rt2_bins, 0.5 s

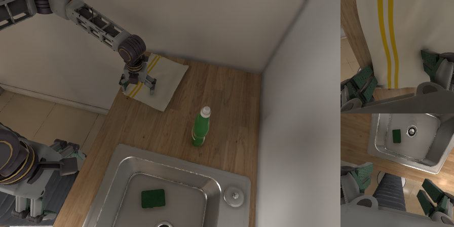R 507 33 1174, 0 0 -100, 0 -100 0, 112. L 494 494 914, -2 0 -100, 100 9 -2, 112. Camera 754 14 1625, -11 48 -87, 97 25 2

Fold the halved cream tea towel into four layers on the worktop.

0 128 128 128 128 128 128 0 131 122 161 128 127 112 11
